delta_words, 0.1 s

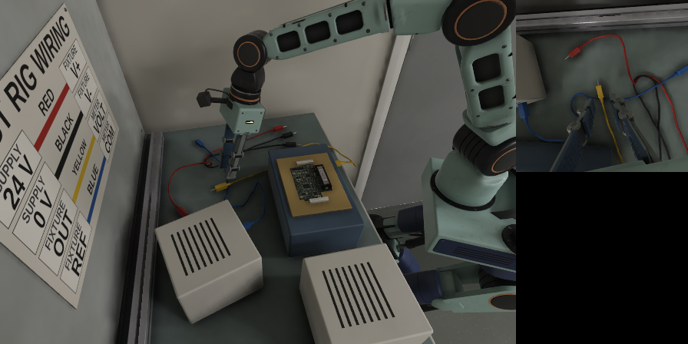R -91 529 549, -27 95 -13, -41 0 91, 30. Base. Camera 1447, -3 71 70, 100 4 0

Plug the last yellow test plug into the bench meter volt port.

R left 4 down 6 near 3 tipleft 1 B500500500
